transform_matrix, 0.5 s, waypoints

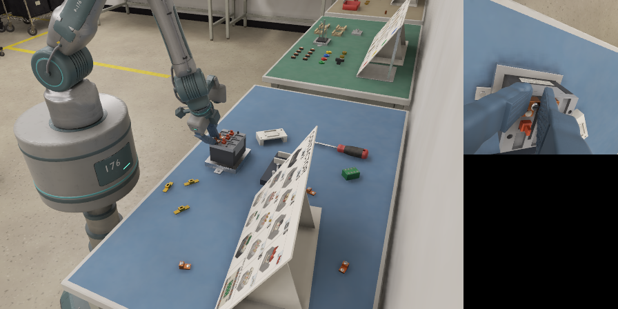R 385 224 97, -7 43 -90, -10 89 44, 12. Base. Camera 993 -595 732, -45 69 -57, 84 54 -2
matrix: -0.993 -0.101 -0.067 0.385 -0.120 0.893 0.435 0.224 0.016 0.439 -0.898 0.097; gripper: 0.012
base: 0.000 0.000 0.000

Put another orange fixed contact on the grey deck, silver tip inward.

matrix: -0.993 -0.100 -0.067 0.385 -0.120 0.893 0.434 0.225 0.016 0.439 -0.898 0.099; gripper: 0.027
